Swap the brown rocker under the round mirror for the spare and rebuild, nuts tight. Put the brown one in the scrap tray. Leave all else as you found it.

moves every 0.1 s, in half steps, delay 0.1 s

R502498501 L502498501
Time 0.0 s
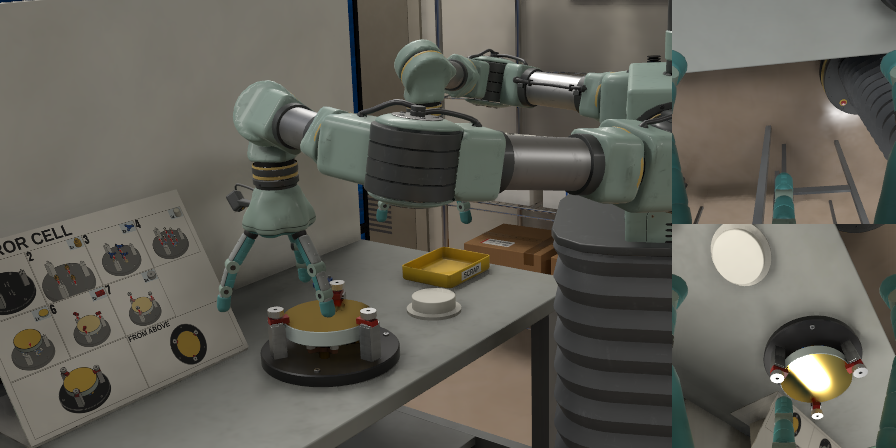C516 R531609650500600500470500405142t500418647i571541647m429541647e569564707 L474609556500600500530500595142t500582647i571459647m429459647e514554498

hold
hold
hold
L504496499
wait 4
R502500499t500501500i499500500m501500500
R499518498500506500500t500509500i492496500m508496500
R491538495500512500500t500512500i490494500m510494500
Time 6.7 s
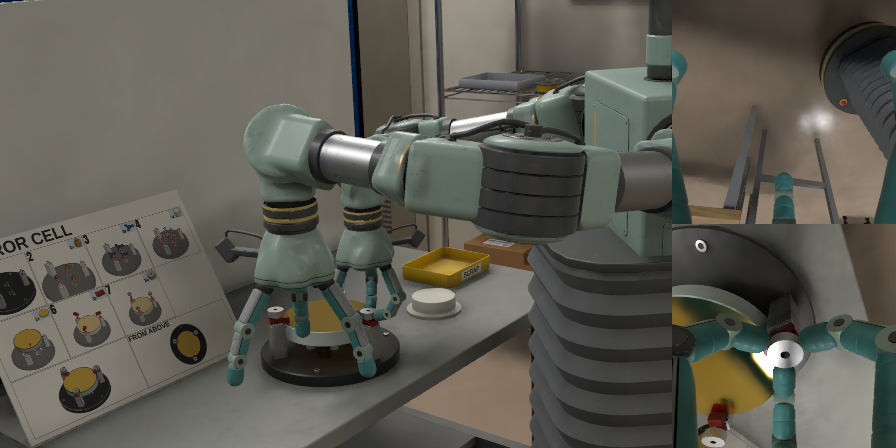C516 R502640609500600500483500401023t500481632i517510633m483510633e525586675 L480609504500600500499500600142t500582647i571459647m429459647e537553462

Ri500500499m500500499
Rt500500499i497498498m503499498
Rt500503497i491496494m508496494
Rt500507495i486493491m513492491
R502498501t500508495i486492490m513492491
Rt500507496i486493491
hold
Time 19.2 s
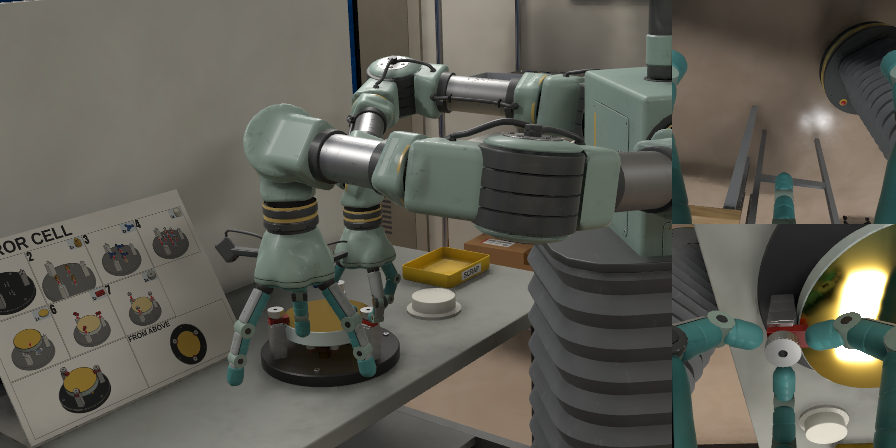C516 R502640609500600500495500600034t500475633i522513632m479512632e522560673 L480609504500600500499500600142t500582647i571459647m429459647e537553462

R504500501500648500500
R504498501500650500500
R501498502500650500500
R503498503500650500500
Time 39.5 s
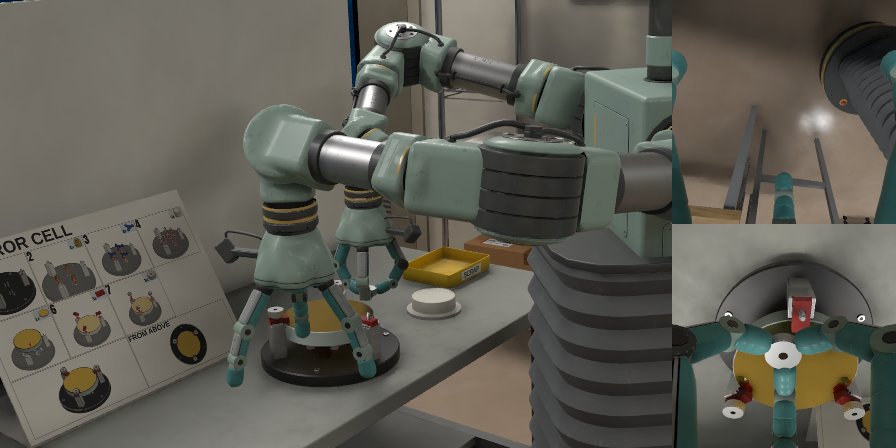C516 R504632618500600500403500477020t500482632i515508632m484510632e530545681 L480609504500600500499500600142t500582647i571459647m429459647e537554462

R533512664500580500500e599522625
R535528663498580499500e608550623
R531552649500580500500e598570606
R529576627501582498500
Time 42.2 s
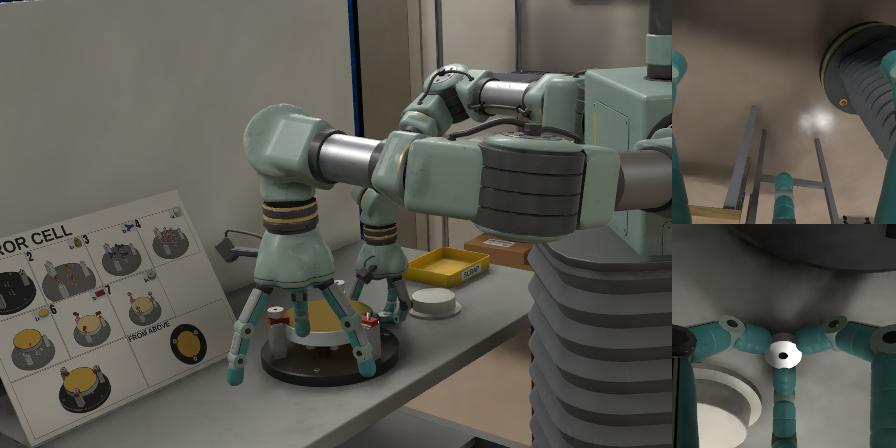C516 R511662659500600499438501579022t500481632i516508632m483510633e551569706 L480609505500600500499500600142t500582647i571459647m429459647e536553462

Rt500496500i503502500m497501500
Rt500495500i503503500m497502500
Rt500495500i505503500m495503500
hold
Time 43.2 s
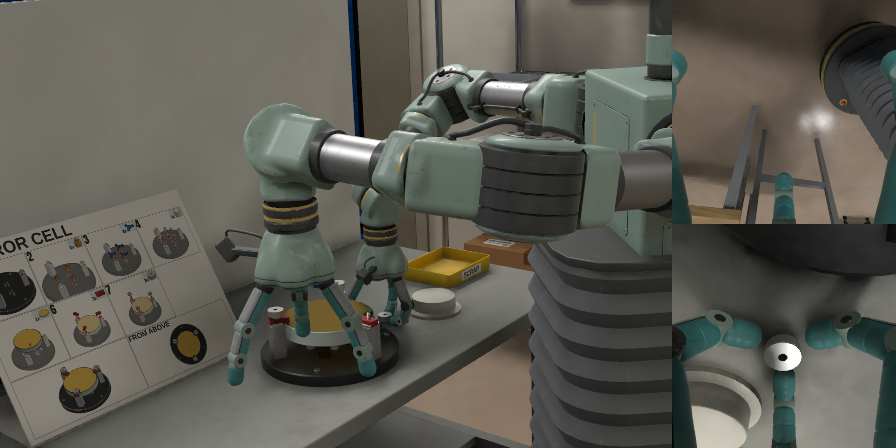C516 R511662659500600499438500578035t500474633i522512632m478513633e551569706 L480609505500600500499500600142t500582647i571459647m429459647e536553462

R502456499500530500500t500501500m501499500
R504450499500560500500t500501500
R504448499501596498500
R502448499501622498500e507490504
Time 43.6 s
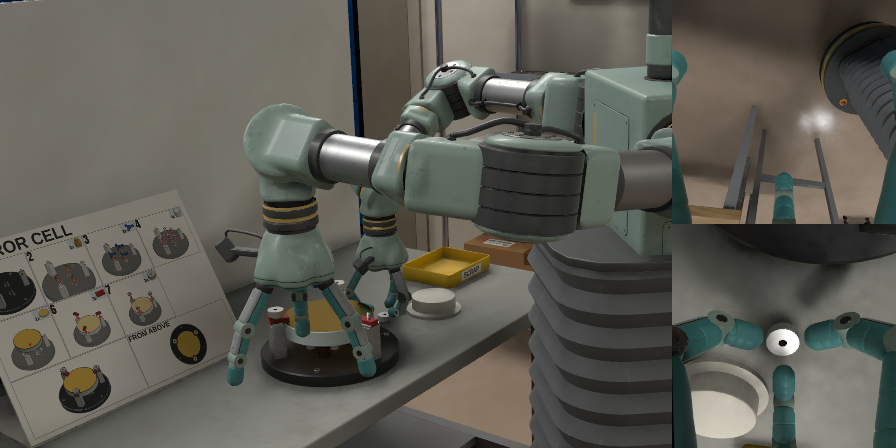C516 R511656659500600499454501589033t500475633i521512632m478512633e554566708 L480609505500600500499500600142t500582647i571459647m429459647e536553462

R501448498501638498500e504492501
R499450498500644500500e504492501
R497452495500646500500
R493450494500646500500
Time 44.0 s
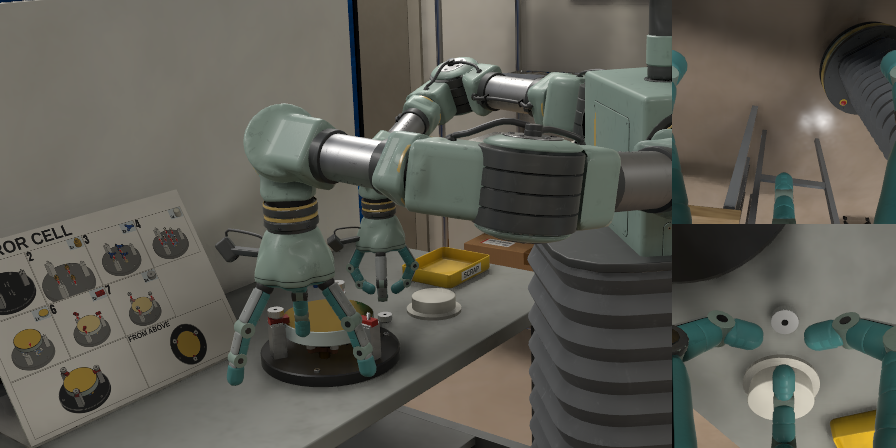C516 R511648659500600499527501596033t500475633i521512632m479512633e555565709 L480609505500600500499500600142t500582647i571459647m429459647e536554462

R490454493500646500500
R488456490501646498500
R483458487501646498500
R482456484501644498500
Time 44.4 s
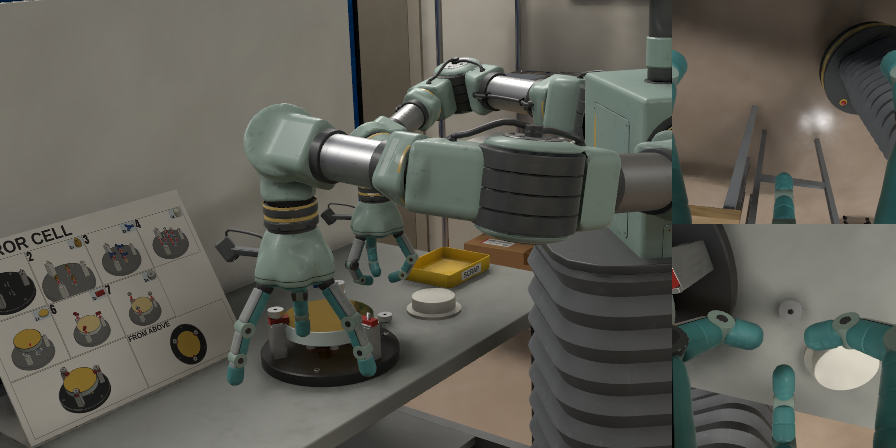C516 R509641658500600499589500546033t500475633i521512632m479512633e555565708 L480609505500600500499500600142t500582647i571459647m429459647e536554462

R480458482500644500500
R479458479500646500500e475498484
R476464476500646500500e469496478
R470468474500646500500
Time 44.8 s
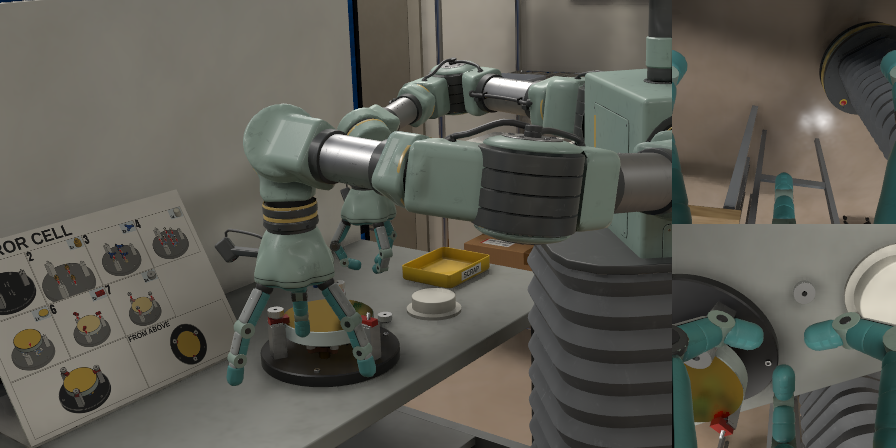C516 R505634655500600500594500467033t500475633i521512632m479512633e552565706 L480609505500600500499500600142t500582647i571459647m429459647e536553462

R469478472500646500500
R465482471500646500500
R465484471500646500500
R467486471500646500500
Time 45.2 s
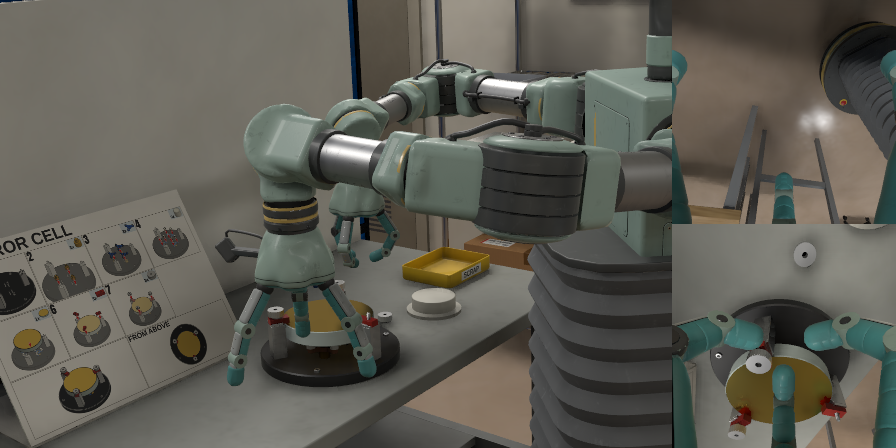C516 R499631650500600500540500408033t500475633i521512632m479512633e546567702 L480609505500600500499500600142t500582647i571459647m429459647e536554462

R467488471500646500500
R467494470500642500500
R471504473500630500500
R477514479500610500500
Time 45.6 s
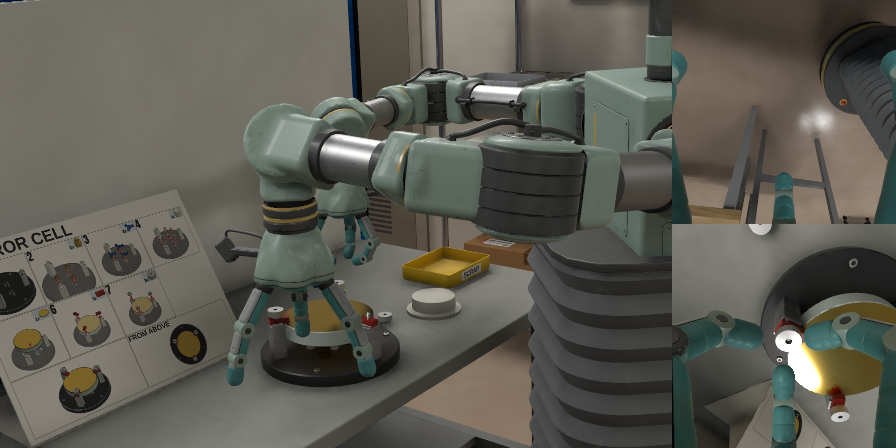C516 R493629646500600500461500408033t500475633i521512632m479512633e540571697 L480609505500600500499500600142t500582647i571459647m429459647e536554462

R487516488500572500500
R495508494500538500500
hold
R502498499
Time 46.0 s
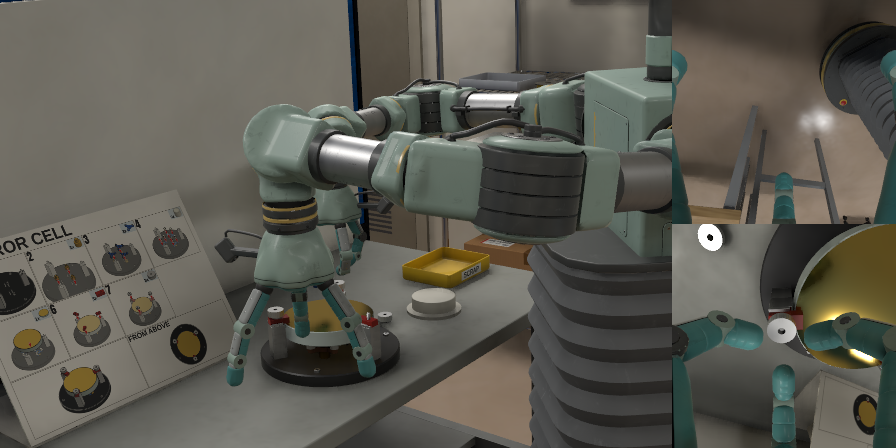C516 R491632644500600500428500430033t500475633i521512632m479512633e539574696 L480609505500600500499500600142t500582647i571459647m429459647e537554462

hold
hold
R502510501
R501524502
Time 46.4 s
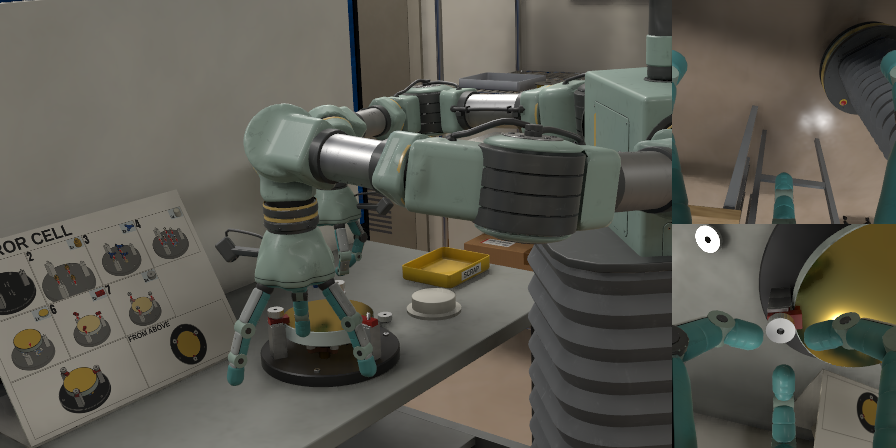C516 R491632643500600500428500431033t500475633i521512632m479512633e539574695 L480609505500600500499500600142t500582647i571459647m429459647e537554462

R501534504
R500538506
R501534504
R501528502
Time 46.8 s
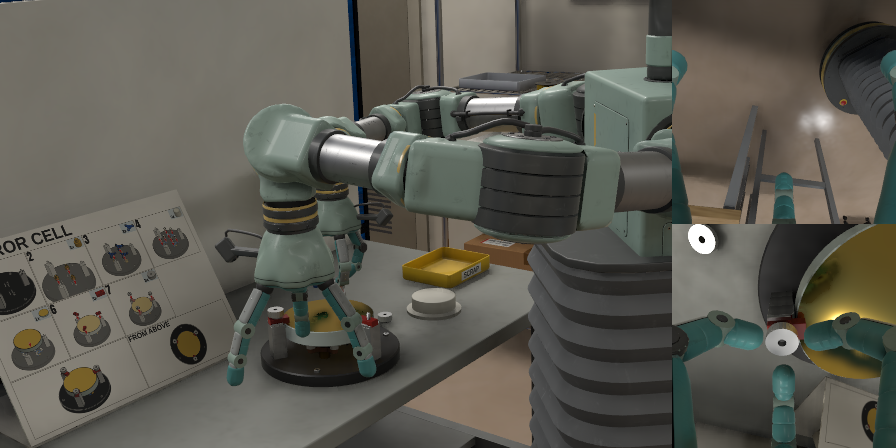C516 R490638644500600500428500431033t500475633i521512632m479512633e539577696 L480609505500600500499500600142t500582647i571459647m429459647e537554462

R502516501
hold
hold
Rt500504500i497498501m504498500
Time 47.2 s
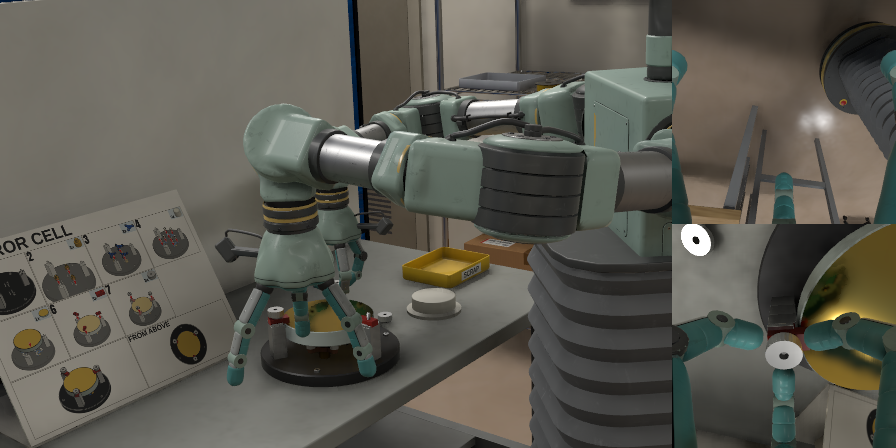C516 R490641644500600500428500431033t500475633i521512632m479512633e539579695 L480609505500600500499500600142t500582647i571459647m429459647e537554462

Rt500505500i496498501
Ri496498500m505498500
Rt500504500i495497500m505497500
Rt500503500i495497500m504497500
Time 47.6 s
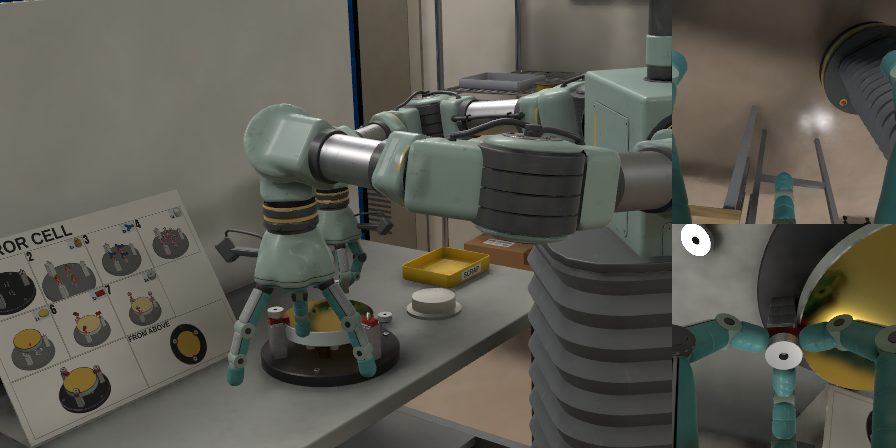C516 R490641644500600500428500431023t500480633i517510633m483510633e539579695 L480609505500600500499500600142t500582647i571459647m429459647e537554462

Rt500499500i499500500m501499500
Rt500502498i495497496m505497496
Rt500506495i490494492m510494492
Rt500510494i487492490m514492490
R502496501m513493491
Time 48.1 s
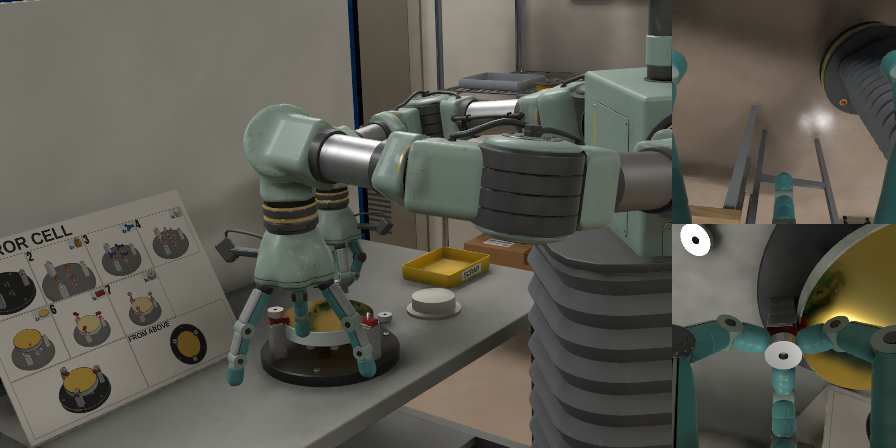C516 R490641644500600500428500431020t500481632i515509632m485508632e539579695 L480609505500600500499500600142t500582647i571459647m429459647e537554462

Rt500508496
hold
hold
R502494499499454502500
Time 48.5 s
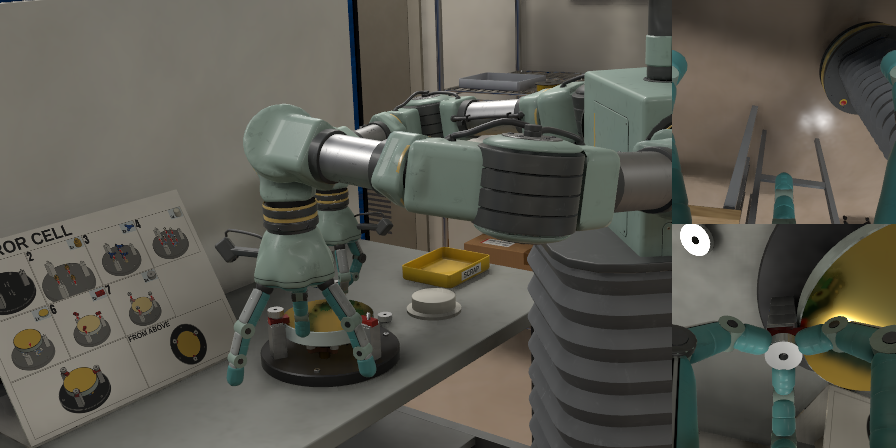C516 R490641644500600500428500431019t500481632i515509632m485508632e539579695 L480609505500600500499500600142t500582647i571459647m429459647e537554462

R502494499499408502500
R502494501499368502500e494466498
R502496501500356500500
R504496501500352500500
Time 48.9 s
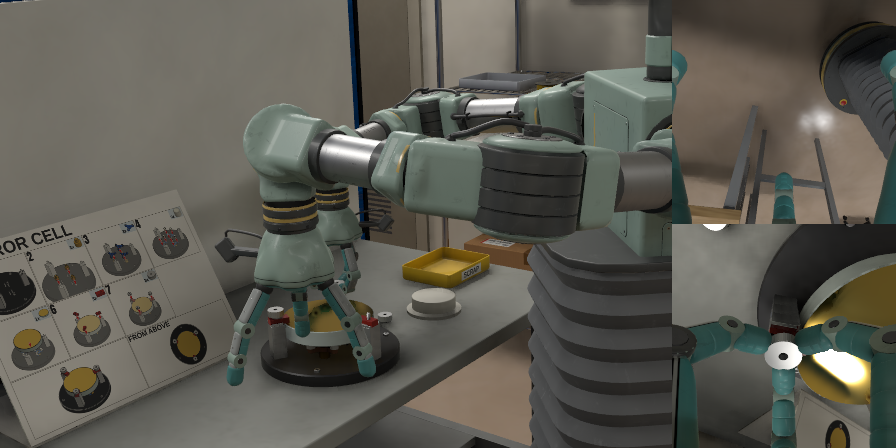C516 R490641644500600500469500405019t500481632i515509632m485508632e539575696 L480609505500600500499500600142t500582647i571459647m429459647e537553462

R504496501500352500500
R502494499500350500500
R502494499500350500500
R502494499500350500500
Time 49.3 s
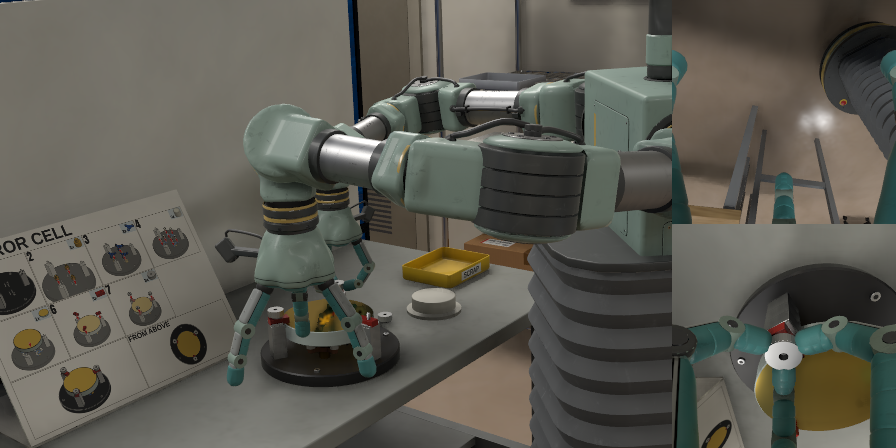C516 R490641644500600500549500413019t500481632i515509632m485508632e538570695 L480609505500600500499500600142t500582647i571459647m429459647e537553462

R501494498499350502500
R501494498499350502500
R501494498499350502500
R500494500500350500500
